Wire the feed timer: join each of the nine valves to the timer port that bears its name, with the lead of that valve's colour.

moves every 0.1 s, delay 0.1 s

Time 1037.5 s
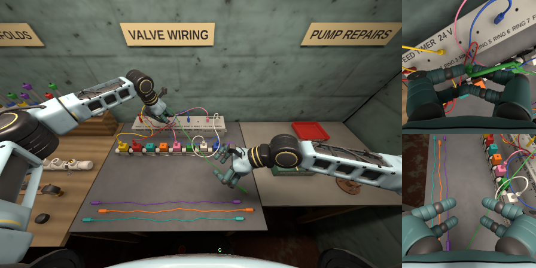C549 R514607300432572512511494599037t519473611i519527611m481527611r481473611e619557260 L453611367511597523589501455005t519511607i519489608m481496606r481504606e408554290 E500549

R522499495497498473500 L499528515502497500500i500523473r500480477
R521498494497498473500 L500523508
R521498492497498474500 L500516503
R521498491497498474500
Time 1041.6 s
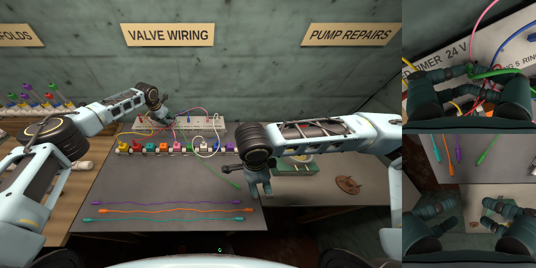C549 R545608289534594500499500600037t519473611i519527611m481527611r481473611e602545283 L451624377510596525591501459005t519511607i519489608m481496606r481504606e415560293 E500549

L511500499
L508502498
L505504498
L503506498
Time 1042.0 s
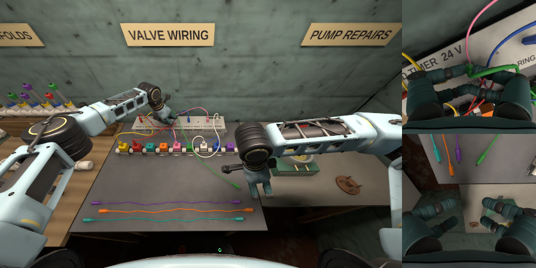C549 R545608289534594500499500600037t519473611i519527611m481527611r481473611e602545282 L454624377510596525591501459005t519511607i519489608m481496606r481504606e417561293 E500549

L501508499
L500509498
L500509498
hold
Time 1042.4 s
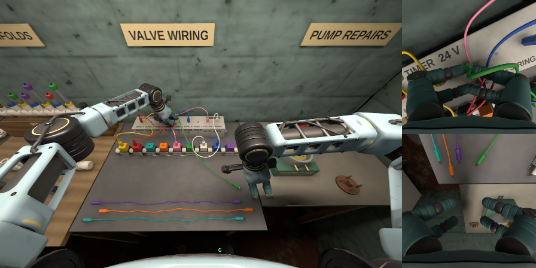C549 R545608289534594500499500600037t519473611i519527611m481527611r481473611e602546283 L454626377510596526591502459005t519510606i519489607m481496606r481504606e418561294 E500549

hold
hold
L500509499
L500512499
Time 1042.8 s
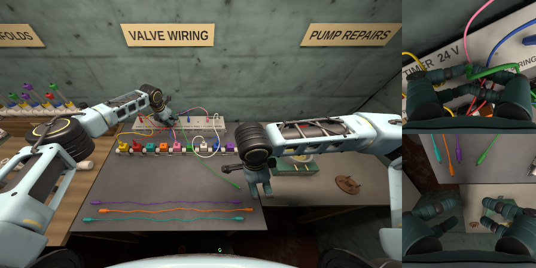C549 R545608289534594500499500600037t519473611i519527611m481527611r481473611e601546283 L454626377510596526591502459005t519510606i519489607m481496606r481504606e418562294 E500549

L500516498
L499518498
L499518498t500485488i500524477
L499517499
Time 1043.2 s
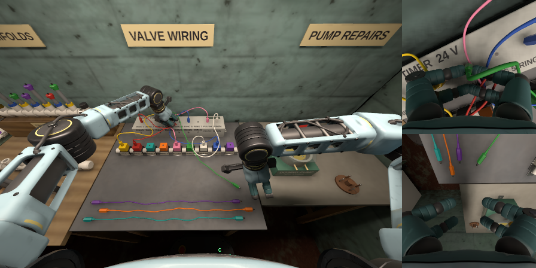C549 R545608290534594500499500600037t519473611i519527611m481527611r481473611e601546284 L454627378510596527591502459005t519510605i519489606m481496606r481504606e418563295 E500549

hold
L499515499
L499511499
L499507499
R499500502 L499504499
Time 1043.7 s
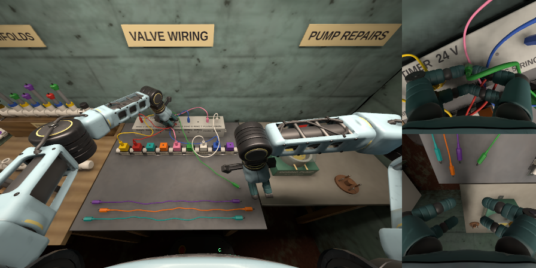C549 R545608290534594500499500600037t519473611i519527611m481527611r481473611e601546284 L454627378510596527591502459005t519510605i519489606m481496606r481504606e418563295 E500549

L499501499
L499501498
L500501498
hold
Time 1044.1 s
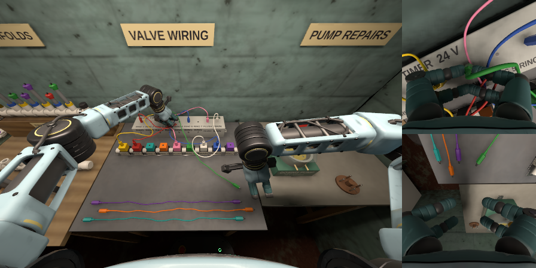C549 R545608290534594500499500600037t519473611i519527611m481527611r481473611e602546283 L454627377510596526591501459005t519510605i519488607m481496606r481504606e418562294 E500549

hold
L500500498
L500497498
L500493498
L500489498
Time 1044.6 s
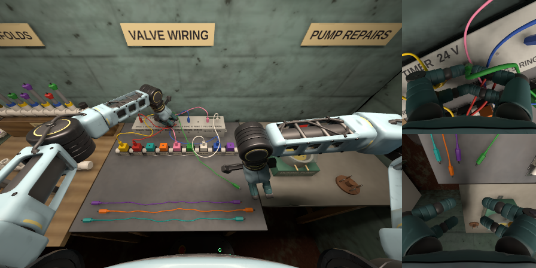C549 R545607289534594500499500600037t519473611i519527611m481527611r481473611e602545282 L454626377510596525591501459005t519510606i519488608m481496606r481504606e418562293 E500549

L500486498e499492501
L500484497t500484486i500524473e498491501
L499484493
L497491489
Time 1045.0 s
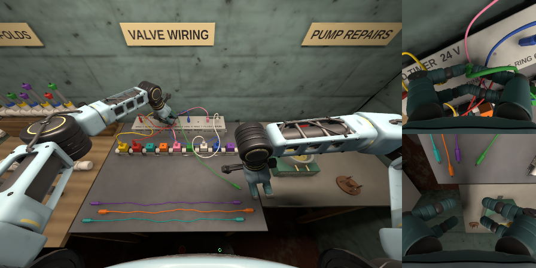C549 R545607289534594500499500600037t519473611i519527611m481527611r481473611e602545282 L454622376510596525591501459005t519510607i519489609m481496606r481504606e416559293 E500549

L495496490
L496498491
hold
hold
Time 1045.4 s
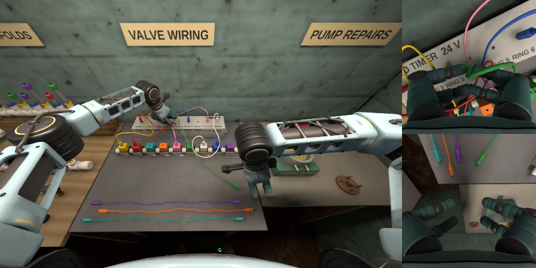C549 R545607289534594500499500600037t519473611i519527611m481527611r481473611e602545282 L453621373510596525591501459005t519510607i519489609m481496606r481504606e413558292 E500549

L499499497
hold
hold
hold
L499501502500502500500
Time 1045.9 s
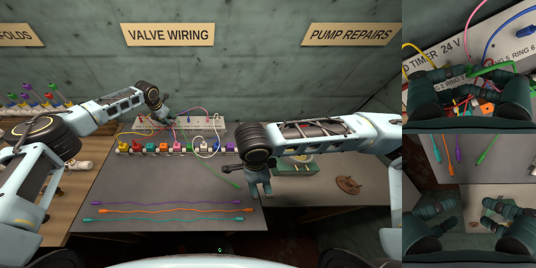C549 R545607289534594500499500600037t519473611i519527611m481527611r481473611e602545282 L453621373510596525591501459005t519510607i519489609m481496606r481504606e412558291 E500549

L498502505500505501500
L496504508501507501500
L496505509501507502500
L498507507501505501500
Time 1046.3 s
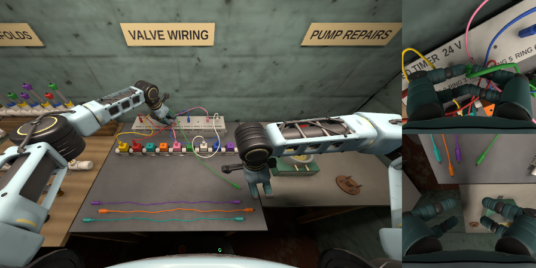C549 R545607289534594500499500600037t519473611i519527611m481527611r481473611e602545282 L452622376511596524588502453005t519510607i519489609m481496606r481504606e414559292 E500549

L501507504501503501500
L506505501
L510502499
L513500499
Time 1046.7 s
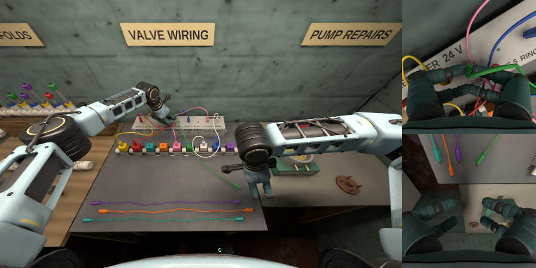C549 R545607289534594500499500600037t519473611i519527611m481527611r481473611e602545282 L453624377511596525587503451005t519510607i519489609m481496606r481504606e417560293 E500549

L514500499
L513500499
L511500499
L504499498
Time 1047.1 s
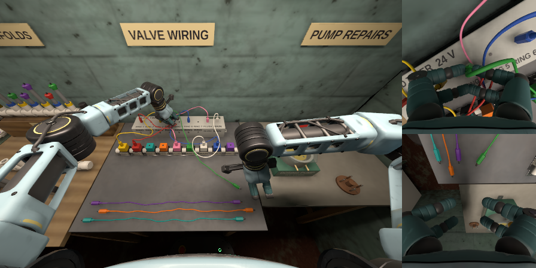C549 R545607289534594500499500600037t519473611i519527611m481527611r481473611e602545282 L457624377510596525587503451005t519510607i519489609m481496606r481504606e419560294 E500549

L496499498
L490499498
L488499498
L491499499
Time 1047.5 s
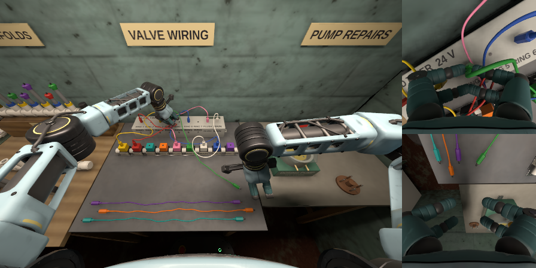C549 R545607289534594500499500600037t519473611i519527611m481527611r481473611e602545282 L455624377511596525587503451005t519510607i519489609m481496606r481504606e418561294 E500549

hold
L498499499
hold
hold
L500501498
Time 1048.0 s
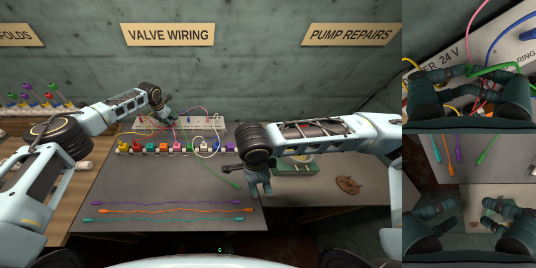C549 R545607289534594500499500600037t519473611i519527611m481527611r481473611e602545282 L454624377511596525587503451005t519510607i519489609m481496606r481504606e417561293 E500549

L500502498
L500505498
L500507498
L500508498
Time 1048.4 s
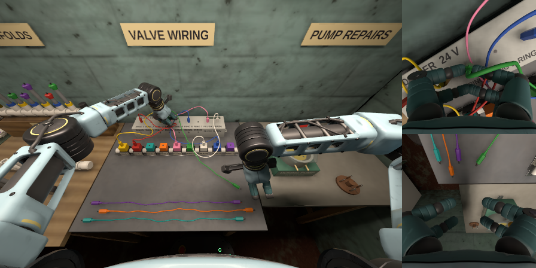C549 R545607289534594500499500600037t519473611i519527611m481527611r481473611e602545283 L454625377511596525587503451005t519510607i519489609m481496606r481504606e417561293 E500549

L500508498
L500508499
hold
hold
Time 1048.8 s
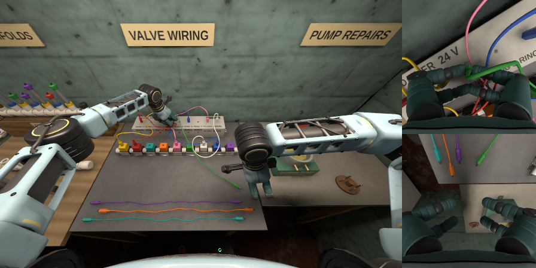C549 R545608289534594500499500600037t519473611i519527611m481527611r481473611e602546283 L454626377511596526587503451005t519510606i519489608m481496606r481504606e417562294 E500549

hold
L500509498
L500512498
L500515498
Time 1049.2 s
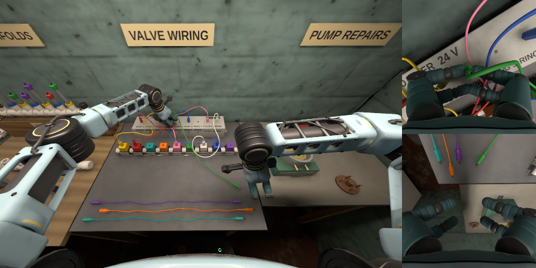C549 R545608290534594500499500600037t519473611i519527611m481527611r481473611e601546283 L454626378511596526587503451005t519510606i519489607m481496606r481504606e417562294 E500549

L500518498
L499518499
L499516499
Lt500485488i500524476
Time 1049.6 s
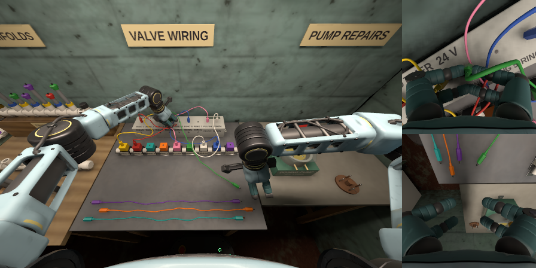C549 R545608290534594501499500600037t519473611i519527611m481527611r481473611e601546284 L454627378511596527587503451005t519510605i519488606m481496606r481504606e418563295 E500549

L499514499
L499511499
L499507499e503498501
L499503499
L499500499
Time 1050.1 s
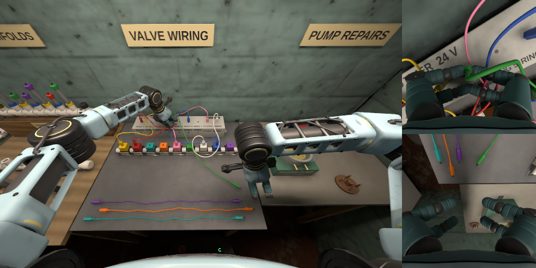C549 R545608290534594500499500600037t519473611i519527611m481527611r481473611e601546284 L454627378511596527587503451005t519510605i519488606m481496606r481504606e418562294 E500549

hold
L500500498
hold
hold
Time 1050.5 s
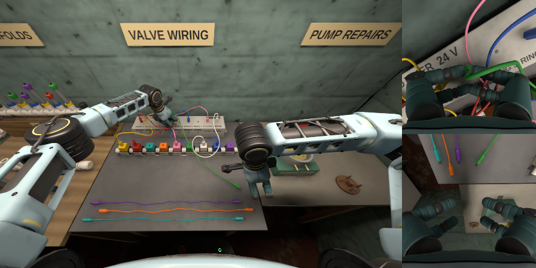C549 R545607289534594500499500600037t519473611i519527611m481527611r481473611e602545283 L454627377511596525587503451005t519510605i519488607m481496606r481504606e417561294 E500549

hold
L500499499
L500496499
L500493499
L500491499
